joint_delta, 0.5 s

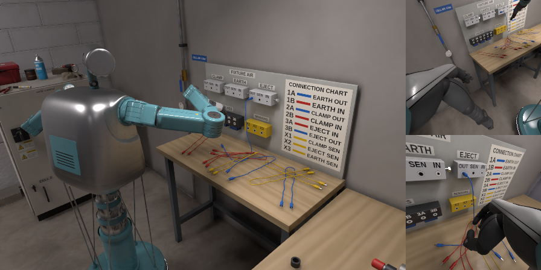R joints 68 63 -57 123 37 -99 128, 527 -344 253, 49 20 -85, 34 -94 -3, 8, tips 18 31 107, 18 63 108, 6 43 74. L joints -20 54 48 128 101 -86 1, 307 350 230, -17 -38 -91, -91 42 0, 96, tips 15 12 123, 21 -106 124, 4 -106 125. Torso joints 318. Base. Camera -717 -1038 790, 77 49 -41, 51 -86 -6

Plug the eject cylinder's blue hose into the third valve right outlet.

R361556423577359719513500t500500500i500500500m500500500 L500501501501500500501500 B500500500
